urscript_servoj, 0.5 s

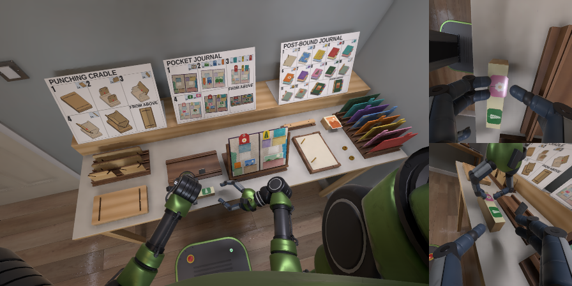R joints 21 -21 99 50 -108 -39, 347 -96 885, 50 81 -29, 81 -33 48, 50, tips 0 -34 145, 12 33 147, -12 33 146. L joints -37 -13 110 -25 -70 -136, 376 42 858, -6 0 -100, 100 6 -6, 28, tips 0 23 129, 12 -22 131, -12 -22 130. Torso joints 712. Base. Camera 99 -13 1704, 52 -9 -85, -18 -98 0
servoj([0.3599, -0.3723, 1.7363, 0.8792, -1.8793, -0.6846]) # right
rq_move(154) # right
set_thumb([0.000, -0.034, 0.145]) # right
set_index([0.012, 0.033, 0.147]) # right
set_middle([-0.012, 0.033, 0.146]) # right
servoj([-0.6538, -0.2196, 1.9166, -0.4302, -1.2166, -2.3773]) # left
rq_move(199) # left
set_thumb([0.000, 0.023, 0.129]) # left
set_index([0.012, -0.022, 0.131]) # left
set_middle([-0.012, -0.022, 0.130]) # left
set_torso([0.712])
set_base([0.000, 0.000, 0.0000])

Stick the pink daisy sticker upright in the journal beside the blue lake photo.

rq_move(153) # right
set_thumb([0.000, -0.035, 0.145]) # right
servoj([-0.6462, -0.2114, 1.9110, -0.4265, -1.2156, -2.3856]) # left
set_middle([-0.012, -0.023, 0.130]) # left
set_base([0.000, 0.000, -0.0003])
